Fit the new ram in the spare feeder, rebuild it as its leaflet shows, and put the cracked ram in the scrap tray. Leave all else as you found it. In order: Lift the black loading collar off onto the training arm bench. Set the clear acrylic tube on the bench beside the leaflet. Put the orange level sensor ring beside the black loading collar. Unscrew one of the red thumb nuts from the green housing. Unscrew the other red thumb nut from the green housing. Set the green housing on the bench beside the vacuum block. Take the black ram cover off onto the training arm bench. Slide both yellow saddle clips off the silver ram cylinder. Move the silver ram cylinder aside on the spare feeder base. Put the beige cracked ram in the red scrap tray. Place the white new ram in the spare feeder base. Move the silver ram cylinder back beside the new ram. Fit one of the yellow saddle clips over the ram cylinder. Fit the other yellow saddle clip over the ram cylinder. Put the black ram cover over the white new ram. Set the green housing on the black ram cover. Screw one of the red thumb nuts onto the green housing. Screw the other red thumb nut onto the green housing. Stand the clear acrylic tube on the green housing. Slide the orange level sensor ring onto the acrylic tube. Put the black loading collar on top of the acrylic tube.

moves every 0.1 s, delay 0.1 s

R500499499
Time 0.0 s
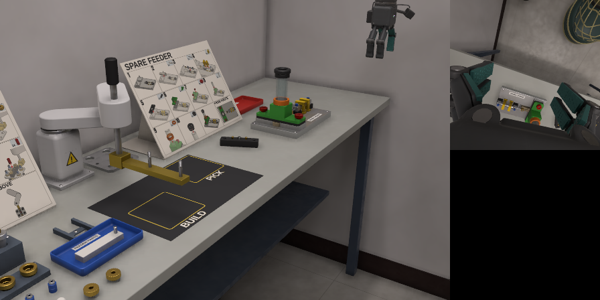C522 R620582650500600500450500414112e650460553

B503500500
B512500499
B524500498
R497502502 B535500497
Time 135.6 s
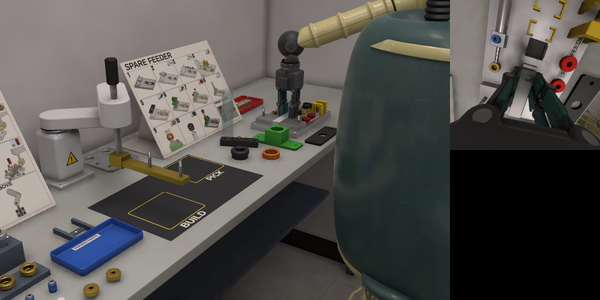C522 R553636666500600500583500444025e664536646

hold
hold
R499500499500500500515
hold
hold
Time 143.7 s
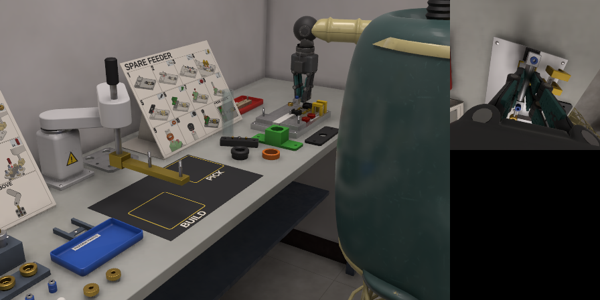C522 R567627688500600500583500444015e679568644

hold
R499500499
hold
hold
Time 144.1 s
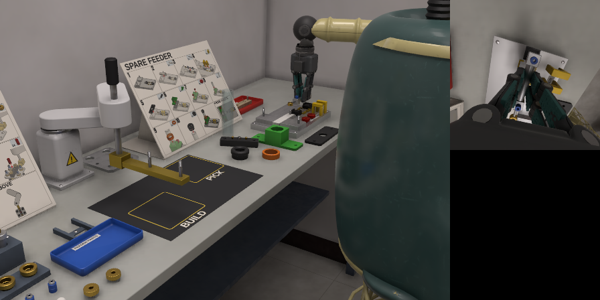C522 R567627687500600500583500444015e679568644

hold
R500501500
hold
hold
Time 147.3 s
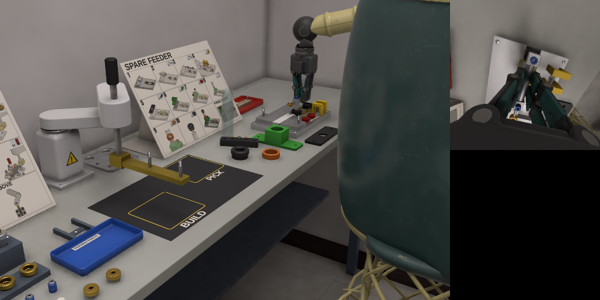C522 R567627687500600500583500444015e675539645

Re485462500
Re483460499
Re482462498
Re480464498
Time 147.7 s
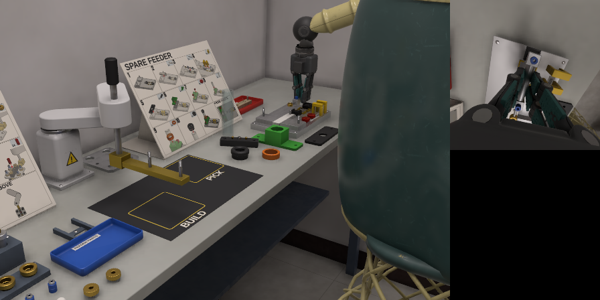C522 R567627688500600500583500444015e669521645

Re478465497
Re476467497
Re475471497
Re474471496
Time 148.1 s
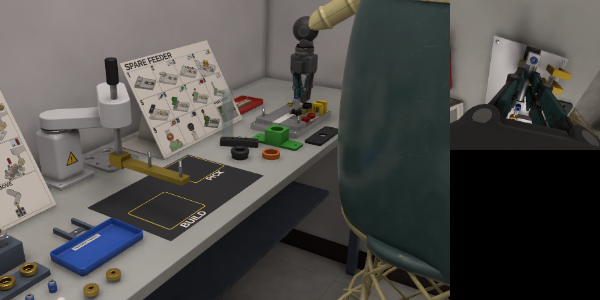C522 R567627687500600500583500444015e658504643

Re473473495
Re473475495
Re472476495
Re470477494
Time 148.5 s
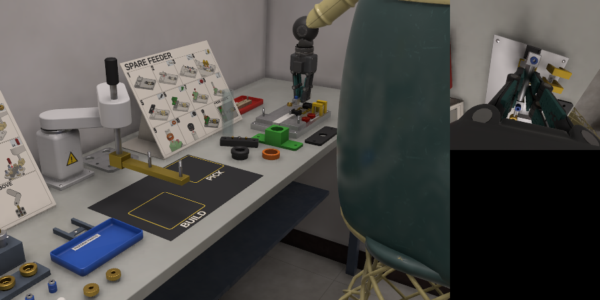C522 R567627687500600500583500444015e646492641

Re470479493
Re470480493
Re470481493
Re470484493
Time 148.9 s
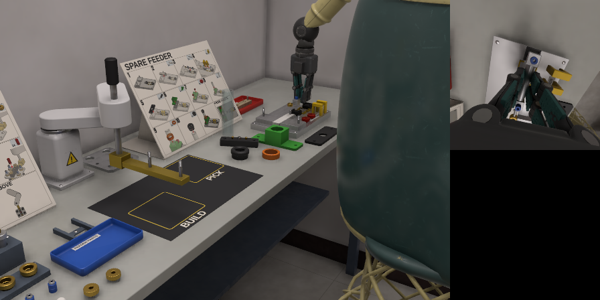C522 R567627688500600500583500444015e633482638

Re471486492
Re472487492
Re473489493
Re473490493
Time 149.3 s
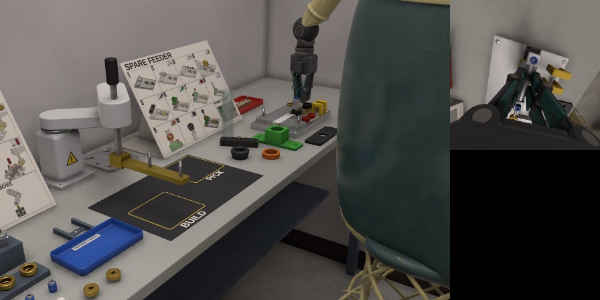C522 R567627687500600500583500444015e621476634

Re474491493
hold
Re493498498
hold
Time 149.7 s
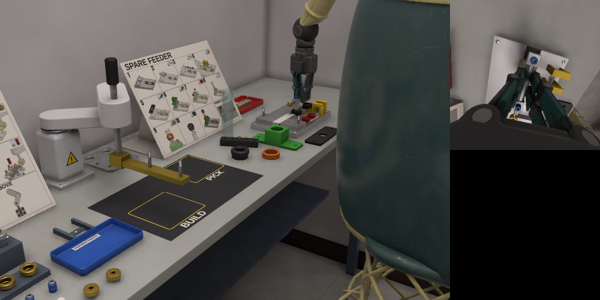C522 R567627687500600500583500444015e611472632

hold
hold
R500504500
R501508501500499500500
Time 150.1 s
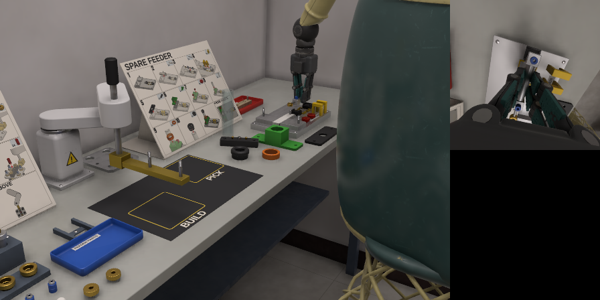C522 R567627687500600500583500444015e610472632

R501507501
hold
hold
hold
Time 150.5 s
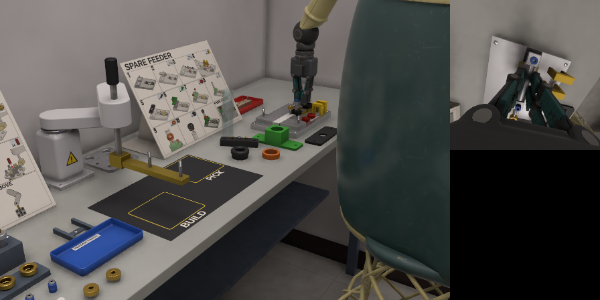C522 R567630688500600500583500445015e610474633

hold
hold
R501500501
hold
